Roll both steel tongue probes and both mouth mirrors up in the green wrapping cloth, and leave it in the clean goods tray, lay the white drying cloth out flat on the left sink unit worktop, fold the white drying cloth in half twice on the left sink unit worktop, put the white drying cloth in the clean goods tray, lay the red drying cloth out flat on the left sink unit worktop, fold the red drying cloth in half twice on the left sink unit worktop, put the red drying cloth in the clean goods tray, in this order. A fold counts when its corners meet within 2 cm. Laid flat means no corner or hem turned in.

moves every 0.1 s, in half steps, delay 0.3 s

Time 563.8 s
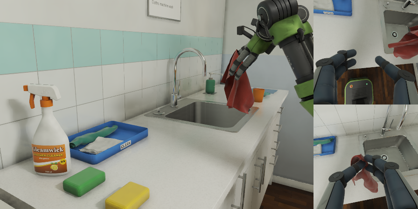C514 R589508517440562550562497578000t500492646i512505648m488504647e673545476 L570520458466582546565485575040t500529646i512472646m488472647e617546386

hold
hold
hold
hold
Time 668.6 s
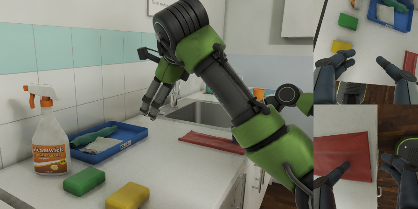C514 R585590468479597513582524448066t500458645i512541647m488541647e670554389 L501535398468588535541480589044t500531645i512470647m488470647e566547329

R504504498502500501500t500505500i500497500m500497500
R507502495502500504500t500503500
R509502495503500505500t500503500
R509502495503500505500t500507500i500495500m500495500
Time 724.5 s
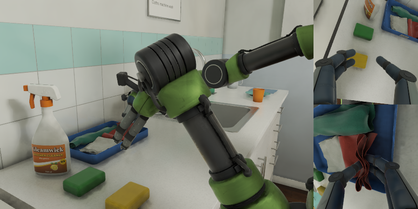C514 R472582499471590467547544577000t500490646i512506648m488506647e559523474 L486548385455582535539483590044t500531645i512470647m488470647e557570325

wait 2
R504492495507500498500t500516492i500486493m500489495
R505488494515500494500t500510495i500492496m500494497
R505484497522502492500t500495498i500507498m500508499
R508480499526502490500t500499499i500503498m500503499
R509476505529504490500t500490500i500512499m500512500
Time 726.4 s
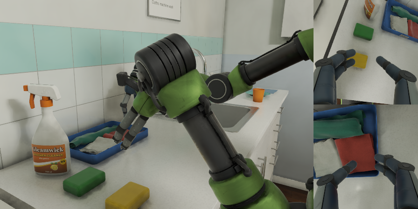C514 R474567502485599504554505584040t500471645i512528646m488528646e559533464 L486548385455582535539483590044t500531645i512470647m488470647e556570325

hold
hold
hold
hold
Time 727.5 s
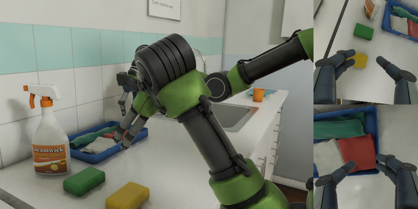C514 R473565501487599505554503584044t500469645i512530646m488530646e558532464 L486548385455582535539483590044t500531645i512470647m488470647e557570325

R488498467500500503500
R476498443
R467496428
R462496416500500503500
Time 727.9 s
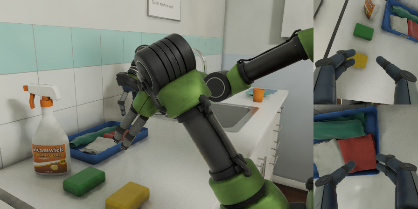C514 R472565499486599505554503584044t500469645i512530646m488530646e557533463 L486548385455582535539483590044t500531645i512470647m488470647e557570325

R460496412501500506500
R458498411
R459498414
R459502417500500503500
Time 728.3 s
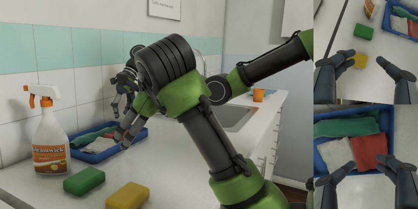C514 R466565487485599505554504584044t500469645i512530646m488530646e555535457 L486548385455582535539483590044t500531645i512470647m488470647e557570325

R458508421
R458512424
R459514427502500501500
R459516429
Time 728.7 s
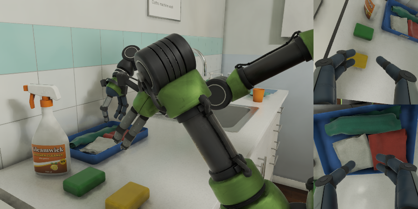C514 R458566474483598505554505584044t500469645i512530646m488530646e552536450 L486548384455582535539483590044t500531645i512470647m488470647e557570325

R459518429
R459518429
R461516431501500498500
R466514440
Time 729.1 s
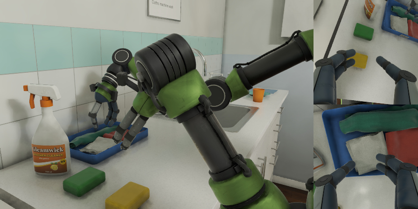C514 R451568462483598506554504584044t500469645i512530646m488530646e549535444 L486548384455582535539483590044t500531645i512470647m488470647e557570325

R473510453
R485506470
hold
hold
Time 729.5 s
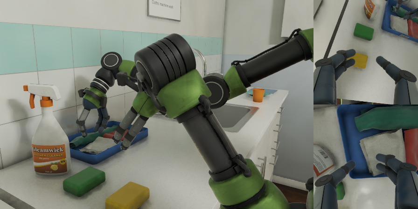C514 R445571453484599506554503584044t500469645i512530646m488530646e545532439 L486548384455582535539482590044t500531645i512470647m488470647e557570325

hold
hold
hold
hold
R504498501
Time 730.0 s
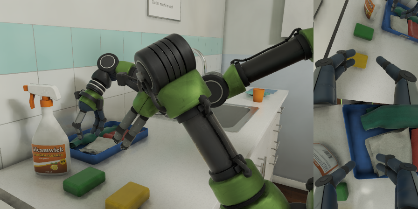C514 R444572451484598506554503584044t500469645i512530646m488530646e545531438 L486548384455582535539482590044t500531645i512470647m488470647e557570325

hold
hold
R503498500
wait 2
R507502508498506499500
R512506514498514496500
R519514528496524492500
R524520537494532488500
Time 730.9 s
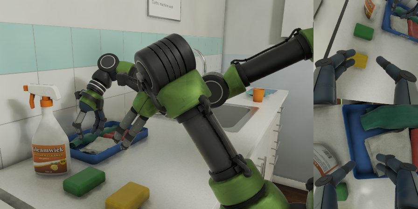C514 R444572451484598506554503584044t500469645i512530646m488530646e545531439 L486548384455582535539482590044t500531645i512470647m488470647e557570325

R529524544493538487500
R531524548491540485500
R533524549493542487500
R531524545493540487500
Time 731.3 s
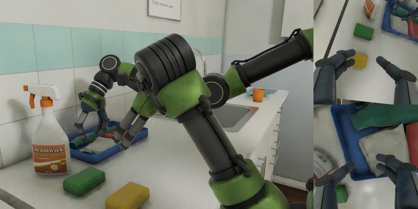C514 R446574456489599506565503576044t500469645i512530646m488530646e546532441 L486548384455582535539482590044t500531645i512470647m488470647e557570325

R526526535494532488500
R517528526496522492500
R510528513498512496500
R506528505
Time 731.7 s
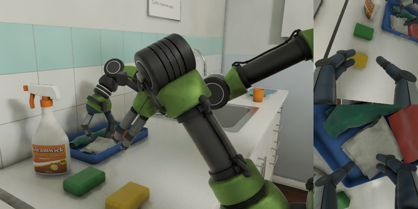C514 R452579463498600502581500559044t500469645i512530646m488530646e548534443 L486548384455582535539482590044t500531645i512470647m488470647e557570325

R504524501
R503518500
R503514500
R503510500
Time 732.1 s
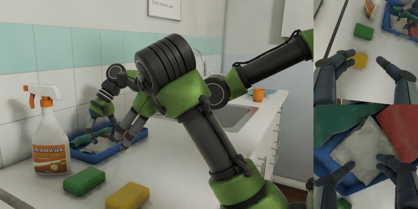C514 R453584466501600501585499553044t500469645i512530646m488530646e549534444 L486548384455582535539482590044t500531645i512470647m488470647e557570325

R501510498
R502508497
R502508497
R504506498
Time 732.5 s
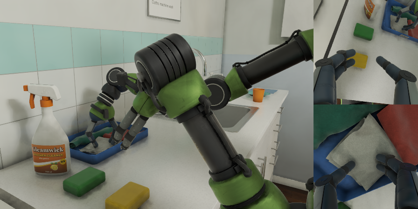C514 R453586466501600501585499553044t500469645i512530646m488530646e549534444 L486548384455582535539482590044t500531645i512470647m488470647e557570325

hold
hold
hold
hold
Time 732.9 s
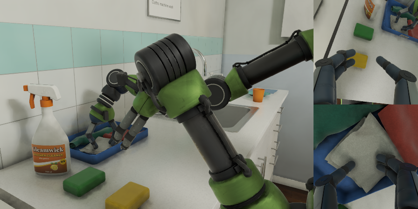C514 R453587466501600501585499553044t500469645i512530646m488530646e549534444 L486548384455582535539482590044t500531645i512470647m488470647e557570325

R503506500
R501506498500502500500m500500501
R500506497500504500500
R498504496500508500500i500500501
R497506495500508500500t500500501
R495506493500510500500
R495506493500510500500i500499500
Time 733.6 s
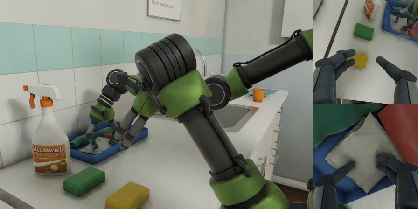C514 R453587466501600501585499552044t500469645i512530646m488531647e548534444 L486548384455582535539482590044t500531645i512470647m488470647e557570325

R495506493500510500500i500498500
R495506493500510500500m500498500
R495506493500510500500t500498500
R495506493500510500500
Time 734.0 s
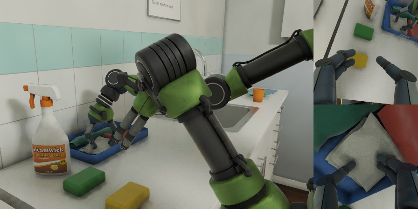C514 R452587465501600501588498547044t500470646i512531647m488531647e548534443 L486548384455582535539482590044t500531645i512470647m488470647e556570325

R495506493500510500500
R495506493500510500500t500498500
R497506495500508500500t500498500
R498506496500508500500i500498499
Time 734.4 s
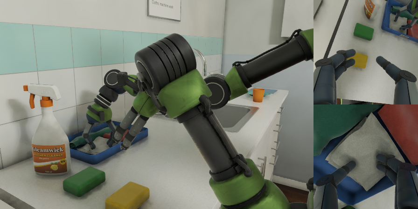C514 R450587465501600501590498543044t500470646i512530647m488530647e547533443 L486548384455582535539482590044t500531645i512470647m488470647e556570325

hold
Rm500498499
Ri500499500
hold
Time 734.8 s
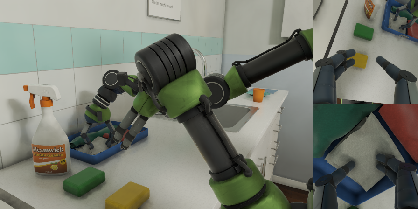C514 R449587464502600501592498538044t500469645i512530647m488530647e547533442 L486548384455582535539482590044t500531645i512470647m488470647e556570325

Rt500498501
Ri500500501m500500501
R502502497
R502500497i500501501m500501501
R502494497i500501500
R504488498
R504480498
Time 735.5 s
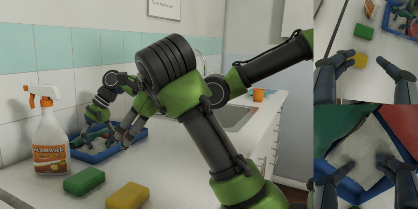C514 R449587464501600501593498537044t500468646i512529647m488529647e547533442 L486548384455582535539482590044t500531645i512470647m488470647e556570325

R504474498t500500499
R502468491500496503500t500501500
R503464480502488507500
R503458467504480511500t500501500
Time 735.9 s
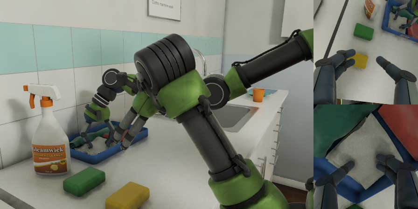C514 R449585464501600501593498537045t500467646i512530647m488530647e547533442 L486548384455582535539482590044t500531645i512470647m488470647e556570325

R504454460506476512500
R503450454506474512500
R503450454506474512500
R503454457506476512500
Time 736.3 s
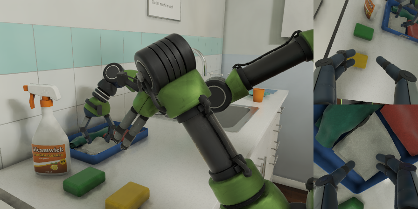C514 R449579460496600503589502545044t500469646i512530647m488530647e549537440 L486548384455582535539482590044t500531645i512470647m488470647e556570325

R503462464504480511500
R503472474502484507500
hold
hold
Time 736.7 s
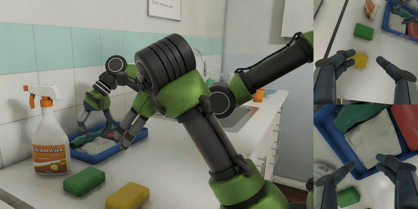C514 R449571453489599506582506557044t500469646i512530647m488530647e550540437 L486548384455582535539482590044t500531645i512470647m488470647e556570325

hold
hold
R514496511
R526496525500502500500
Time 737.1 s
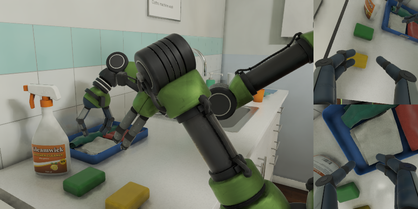C514 R449570451487599506579507561044t500469646i512530647m488530647e550540436 L486548384455582535539482590044t500531645i512470647m488470647e556570325

R545496546
R558494562499504502500
R567494571
R570494576500504500500
R571496574500504500500
